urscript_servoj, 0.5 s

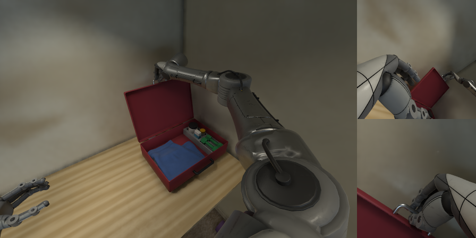R joints 69 66 -65 59 67 -27 27, 886 -561 1256, 44 -3 -90, 90 -6 44, 3, tips 17 39 134, 25 58 135, 6 58 135, -11 60 131. L joints 36 66 -60 126 104 13 48, 556 90 1169, -7 -100 0, -100 7 -3, 59, tips 12 -13 134, 25 -88 136, 7 -88 135, -11 -89 132. Torso joints 884. Base. Head -41 36. Camera 123 -59 1599, 61 -54 -58, -66 -75 0
servoj([1.2014, 1.1466, -1.1420, 1.0378, 1.1716, -0.4677, 0.4651]) # right
rq_move(248) # right
set_thumb([0.017, 0.039, 0.134]) # right
set_index([0.025, 0.058, 0.135]) # right
set_middle([0.006, 0.058, 0.135]) # right
set_ring([-0.011, 0.060, 0.131]) # right
servoj([0.6281, 1.1557, -1.0411, 2.2028, 1.8091, 0.2230, 0.8317]) # left
rq_move(110) # left
set_thumb([0.012, -0.013, 0.134]) # left
set_index([0.025, -0.088, 0.136]) # left
set_middle([0.007, -0.088, 0.135]) # left
set_ring([-0.011, -0.089, 0.132]) # left
set_torso([0.884])
set_base([0.000, 0.000, 0.0000])
set_head([-0.7207, 0.6199])

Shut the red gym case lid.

servoj([1.2140, 1.1568, -1.1754, 1.0465, 1.1759, -0.4540, 0.4848]) # right
rq_move(255) # right
set_thumb([0.017, 0.055, 0.129]) # right
set_index([0.023, 0.048, 0.132]) # right
set_middle([0.006, 0.055, 0.133]) # right
set_ring([-0.011, 0.058, 0.130]) # right
servoj([0.6237, 1.1545, -1.0396, 2.2028, 1.8028, 0.2228, 0.8340]) # left
set_thumb([0.013, -0.013, 0.134]) # left
set_torso([0.885])
set_head([-0.7190, 0.6201])
